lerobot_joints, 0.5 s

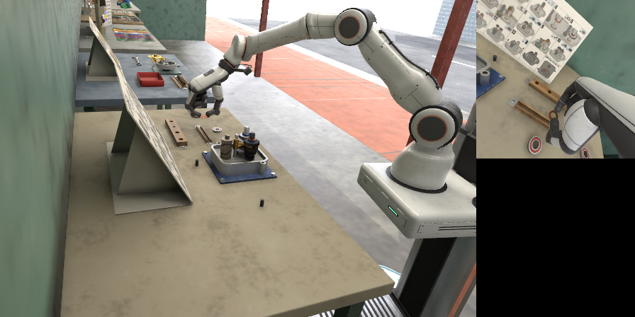R joints 46 47 67 26 59 -96, 665 -442 59, 2 0 -100, 98 19 2, 6, tips 24 47 154, 25 85 156, 9 63 95, -14 59 84, -31 58 77. Torso joints 463. Base. Camera 783 817 534, -19 -87 -45, -98 16 9
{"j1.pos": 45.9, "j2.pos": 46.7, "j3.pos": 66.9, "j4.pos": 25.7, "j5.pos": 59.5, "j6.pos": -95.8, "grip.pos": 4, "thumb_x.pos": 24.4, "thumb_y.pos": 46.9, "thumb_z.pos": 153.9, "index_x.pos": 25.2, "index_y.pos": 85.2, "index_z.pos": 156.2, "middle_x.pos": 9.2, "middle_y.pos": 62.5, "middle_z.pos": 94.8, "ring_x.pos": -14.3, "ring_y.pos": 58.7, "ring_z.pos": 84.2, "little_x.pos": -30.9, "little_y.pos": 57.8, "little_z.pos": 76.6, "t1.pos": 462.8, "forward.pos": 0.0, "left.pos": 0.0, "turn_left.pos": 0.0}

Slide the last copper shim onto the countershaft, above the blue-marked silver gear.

{"j1.pos": 42.6, "j2.pos": 26.9, "j3.pos": 92.1, "j4.pos": 31.5, "j5.pos": 51.1, "j6.pos": -96.1, "grip.pos": 0, "thumb_x.pos": 24.5, "thumb_y.pos": 49.6, "thumb_z.pos": 152.9, "index_x.pos": 25.3, "index_y.pos": 82.2, "index_z.pos": 155.0, "middle_x.pos": 9.2, "middle_y.pos": 62.6, "middle_z.pos": 95.0, "ring_x.pos": -14.5, "ring_y.pos": 59.0, "ring_z.pos": 83.3, "little_x.pos": -30.3, "little_y.pos": 57.7, "little_z.pos": 76.8, "t1.pos": 462.7, "forward.pos": 0.0, "left.pos": 0.2, "turn_left.pos": 0.0}
